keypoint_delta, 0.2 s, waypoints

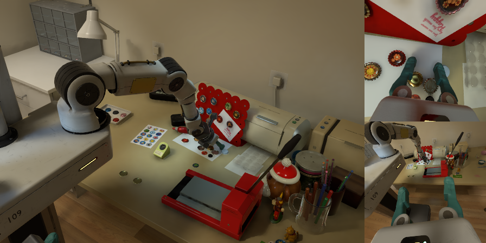R -176 469 350, 36 23 90, 93 -7 -35, 72. L 141 857 1151, 51 76 41, 65 -3 -76, 36. Camera 875, 0 54 84, 100 0 0

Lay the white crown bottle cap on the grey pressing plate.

R500500500500500500500500500 L503501496503502495494502505
